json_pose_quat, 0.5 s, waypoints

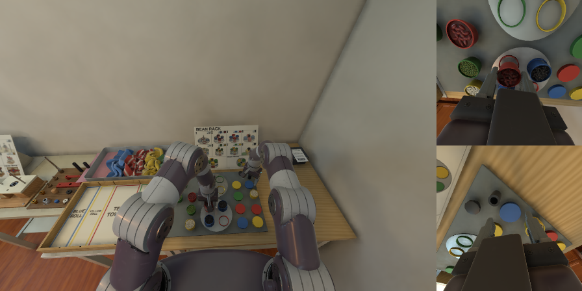R 558 -211 66, 0 0 -100, -62 -79 0, 67. L 407 36 75, 0 0 -100, -6 -100 0, 48. Base. Camera 26 -3 866, 72 -2 -69, -3 -100 0
{"right": {"position": [0.558, -0.211, 0.066], "rotation": [0.001, 0.945, -0.326, -0.001], "gripper": 0.067}, "left": {"position": [0.407, 0.036, 0.075], "rotation": [0.000, 1.000, -0.031, 0.002], "gripper": 0.048}, "base": [0.000, 0.000, 0.000]}

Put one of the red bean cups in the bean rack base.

{"right": {"position": [0.558, -0.210, 0.066]}, "left": {"position": [0.411, 0.035, 0.059], "rotation": [0.001, 1.000, -0.031, 0.002], "gripper": 0.038}}
